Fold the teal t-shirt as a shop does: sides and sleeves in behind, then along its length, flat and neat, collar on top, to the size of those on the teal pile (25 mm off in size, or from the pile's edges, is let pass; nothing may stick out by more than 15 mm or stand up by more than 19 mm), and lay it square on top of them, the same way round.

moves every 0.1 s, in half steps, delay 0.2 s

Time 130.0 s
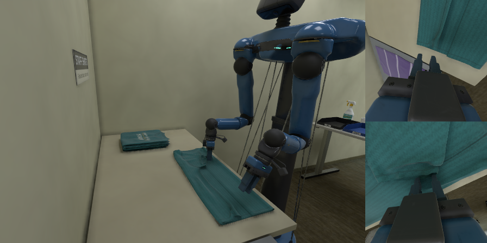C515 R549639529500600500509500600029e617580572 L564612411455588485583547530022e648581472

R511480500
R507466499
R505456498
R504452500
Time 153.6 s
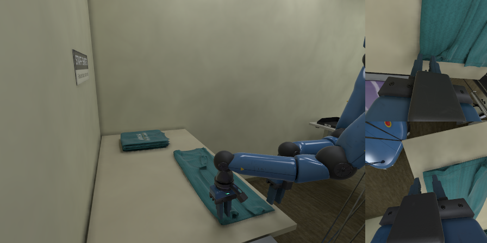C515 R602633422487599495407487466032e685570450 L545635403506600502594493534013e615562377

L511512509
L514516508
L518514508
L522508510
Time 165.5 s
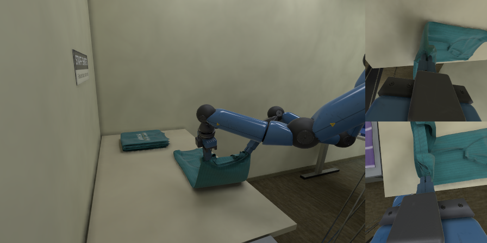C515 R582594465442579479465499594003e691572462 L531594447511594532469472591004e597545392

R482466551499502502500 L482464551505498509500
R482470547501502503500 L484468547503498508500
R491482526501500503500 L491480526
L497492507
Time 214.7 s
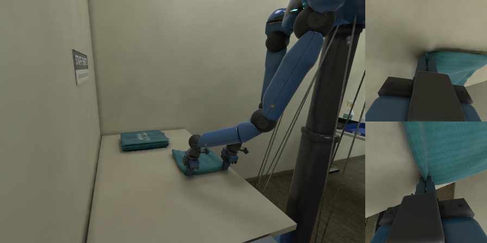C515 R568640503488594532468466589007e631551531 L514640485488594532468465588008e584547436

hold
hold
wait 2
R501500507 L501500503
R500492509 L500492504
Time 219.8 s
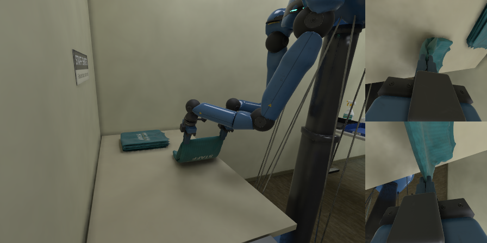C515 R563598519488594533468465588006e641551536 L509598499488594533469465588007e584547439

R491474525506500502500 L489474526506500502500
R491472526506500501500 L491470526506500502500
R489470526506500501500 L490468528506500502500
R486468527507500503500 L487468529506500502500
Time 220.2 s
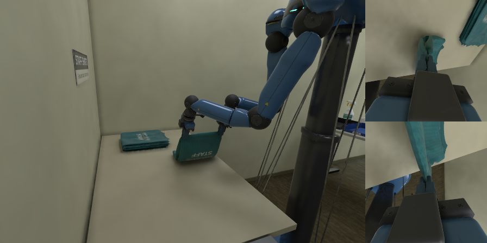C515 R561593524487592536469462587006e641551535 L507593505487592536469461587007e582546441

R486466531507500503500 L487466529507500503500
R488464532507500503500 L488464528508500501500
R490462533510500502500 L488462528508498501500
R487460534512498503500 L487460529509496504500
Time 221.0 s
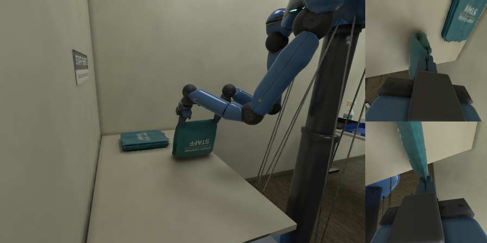C515 R555577538482587546469451581006e639551533 L501577518482587546469450581007e576543446

R484452532513492506500 L488452517513492506500
R482450531513492506500 L492448509511490505500
R478446530513488506500 L493444501511488505500
R478442530511484505500 L493442495511484505500
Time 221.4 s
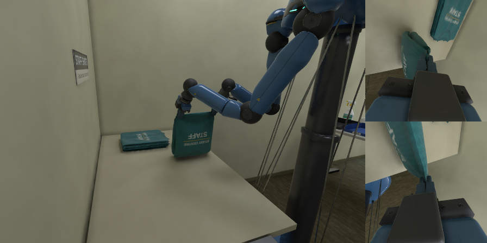C515 R551566546476582552467442575006e637551532 L498566523476581553467442574007e575542448

R480446526509482504500 L492448494509482504500
R480456520509482504500 L493456495507482503500
R481466514506482502500 L498466490504480502500
R484472511500480500500 L503474484500480500500
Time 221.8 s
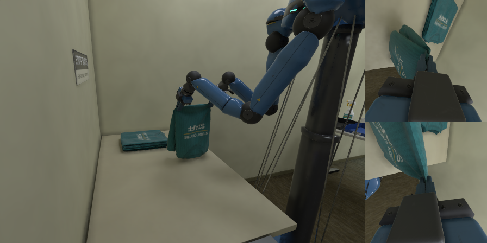C515 R546555552467577554460436566006e633551531 L497554522467577555460436566007e576542447

R485476509498478499500 L508478477498480499500
R484478506499478497500 L512480472498478499500
R485482504499478497500 L516482468499478497500
R487484501498480499500 L520484465497478497500
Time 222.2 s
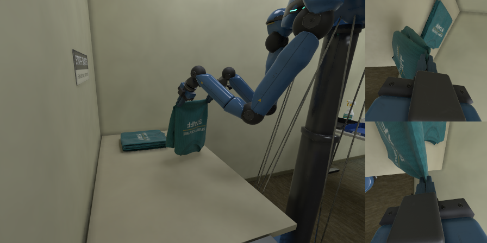C515 R542549554459577549450436559006e631552530 L498549518459577549451436559007e577543447

R486488498498480499500 L520488465497478497500
R486490498499478497500 L517490466498480499500
R488492497499478497500 L518492469498480499500
R489494495498480499500 L519494471499478497500
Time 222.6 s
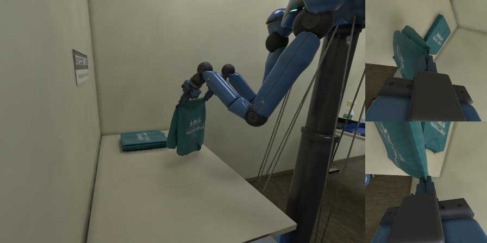C515 R539546554453579540440438551006e628552530 L502546510453578540440438551007e581545446

R490496493500480500500 L518494473499478497500
R490496493501480498500 L520496474499480497500
R492496494499482497500 L522498475499480497500
R492496492499482497500 L523496477499480497500
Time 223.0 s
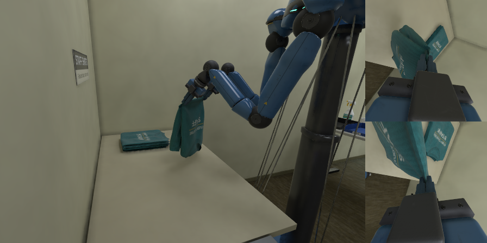C515 R536545553448579532432439541006e627551530 L506544504448579532432439541007e584546444

R492496492501482498500 L525496478499482497500
R492496492500482500500 L525496478500482500500
R495496491498482499500 L525498478500482500500
R495496491499482497500 L527500479499484497500
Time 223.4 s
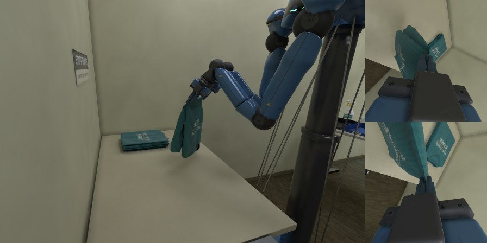C515 R534544552445580524426440531006e625551531 L511544499445580524426441531007e588547443

R496496489501484498500 L527500479499484497500
R496498489500486500500 L526500481501484498500
R496500489500486500500 L525500483501484498500
R498500490501486498500 L524498484498486499500
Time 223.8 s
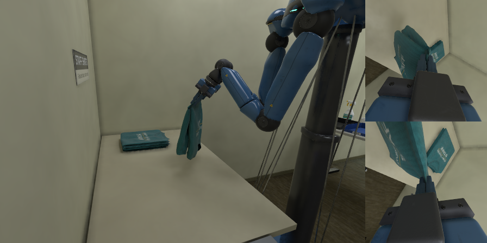C515 R533543550444581516422441522006e623551531 L517544494444581516422441522007e592548441

R500498491501486498500 L524496484498488499500
R500498491498488499500 L522498484501488498500
R498498490498490499500 L519500486501488498500
R498500490500490500500 L516498487498490499500
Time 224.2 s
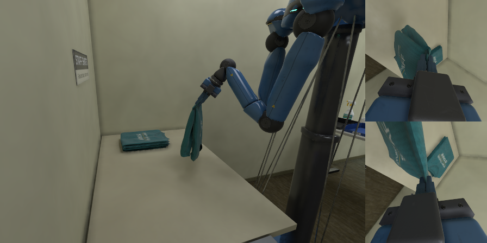C515 R533544548443582510420442514006e623551531 L522543491443582510420442514007e594549440

L509498493500494500500
hold
hold
hold
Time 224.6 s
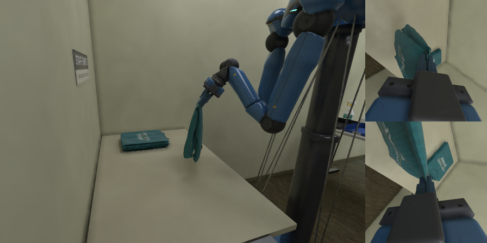C515 R532544546443582507419442510006e622551531 L525543489443582507419442510007e596549439

hold
hold
hold
hold
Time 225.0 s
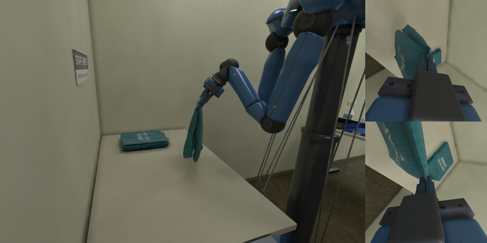C515 R532544546443582507419442510006e622551531 L525543489443582507419442510007e596549439

hold
hold
hold
hold
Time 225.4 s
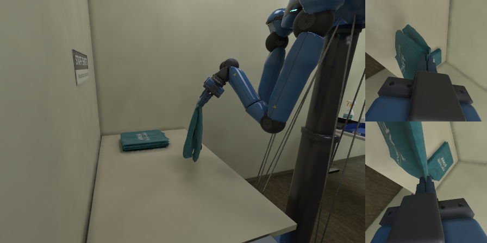C515 R532544546443582507419442510006e622551531 L525543489443582507419442510007e596549439

hold
hold
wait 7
B499497501
B499494502
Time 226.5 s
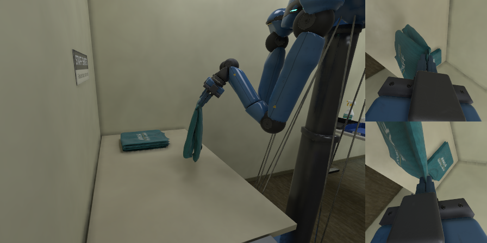C515 R532544546443582507419442510006e622551531 L525543489443582507419442510007e596549439

B498491504
B497488505
B496484505
B496481506
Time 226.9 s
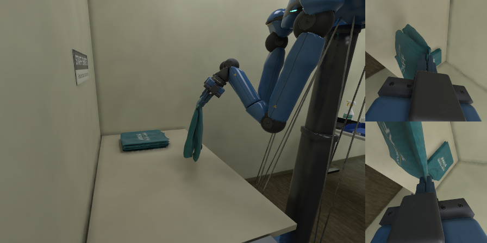C515 R533544548443582506419442509006e623551533 L526543490443582507419443509007e597549441

B495478508
B494475509
B493472510
B493469511
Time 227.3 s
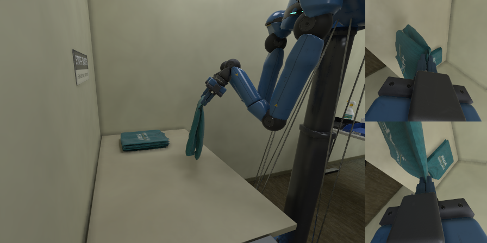C515 R535544554443582505419442508006e625551541 L530543496443582505418443507007e601549448

L502498501 B493466512
B492464513
B491462514
B491459515
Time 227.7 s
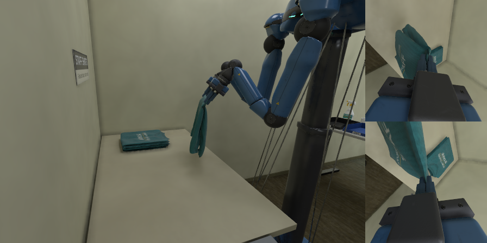C515 R538544564442582503418442505006e629551553 L535543506443582503418442504007e608549460

B490457515
B490455516
B490454516
B489453517
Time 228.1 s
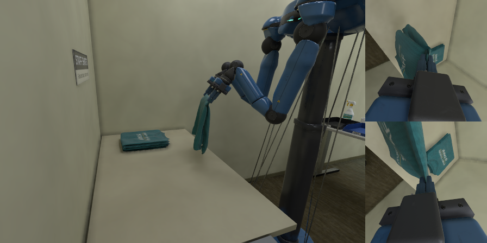C515 R542544576442582500418442501006e633551570 L541543518443582501418443501007e616549475

B489451517
B489450518
B489449518
B488449518
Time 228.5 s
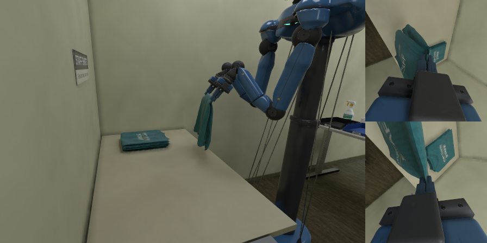C515 R545544591442582497418442497006e636551589 L548543534443582498418442496007e625549494

B488448519
B488448519
B489448518
B489448518
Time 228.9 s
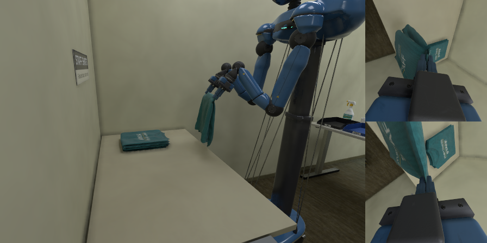C515 R548544608443582494419442492006e639551611 L554543550443582494419442491007e633549515

B489448519
B488449518
B489450518
B489451518
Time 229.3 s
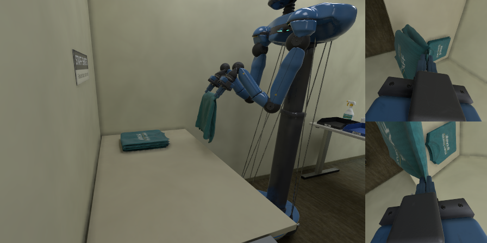C515 R550544624443582491419442487006e640551632 L559543567443582491419442487007e640549537

B489453517
B489455516
B490456516
B491457515
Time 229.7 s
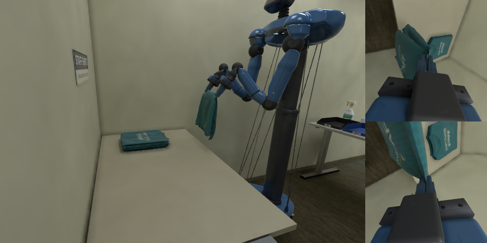C515 R551544640444582488420442483006e641551653 L563543583444582488420442482007e646549557

B491459514
B491462513
B492465513
B493467512
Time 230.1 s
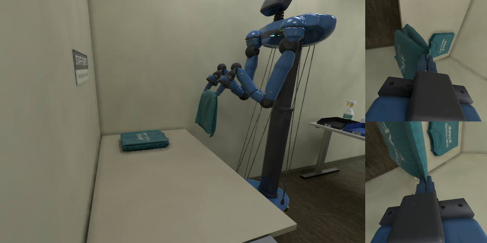C515 R551544653444582485421442479006e640551671 L566543597444582485421442479007e649549575

B493470511
B493473510
B494475509
R501498498 B495478508
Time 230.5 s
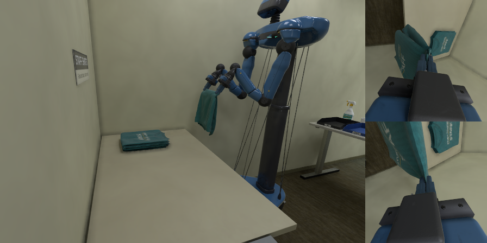C515 R550544663445582483422442476006e639551685 L567543608445582483422442476007e652549590

B496482506
B497485505
B497488504
B498491503
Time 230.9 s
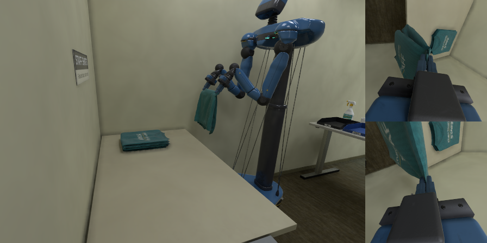C515 R550544670445582482422442475006e638551694 L568543615445582482422442474007e653549599

B499495502
hold
hold
hold
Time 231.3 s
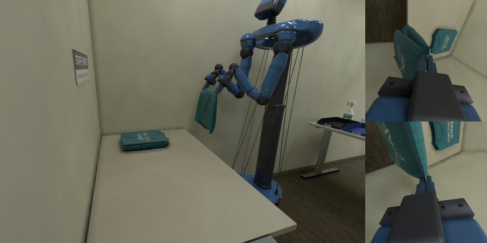C515 R550544672445582481423442474006e637551698 L568543617446582481423442474007e654549603

hold
R500502500 L500502500
R501510503e500512500 L501510503e500512500
R501520503e500522500 L501520503e499522502
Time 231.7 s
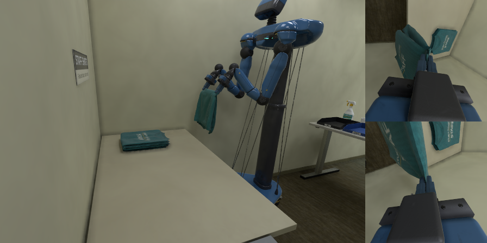C515 R550544671445582481423442474006e637551698 L568543617446582482423442473007e654549603

R500528500e498530499 L500528500e497530501
R501536498e500536500 L501534498e500536500
R501544498e504540502 L501544498e503542499
R500550500e508542501 L500550500e508542497
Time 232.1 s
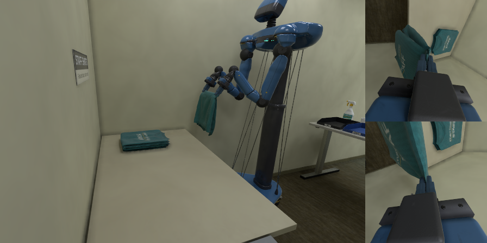C515 R550549672445582481423442474006e638555698 L568549617446582481423442473007e654554603

R500546500e506540502 L500548500e505542498
R502540501e502540501 L502540501e503540499
R502538501e500540500 L503538499e500540500
R500538500e500540500 L501538498e500540500
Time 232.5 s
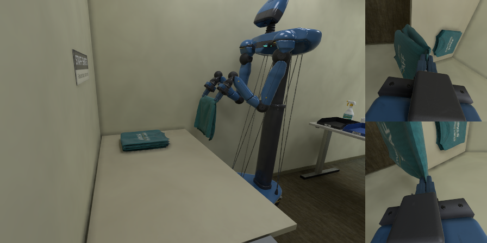C515 R550560672445582481423442474006e639565698 L568560617446582482423442473007e655563603

R500536500e498540499 L500536500e497540501
R500538500e498540499 L500538500e499540502
R500542500e500540500 L500542500e501540498
R502540501e500540500 L502540501e500540500
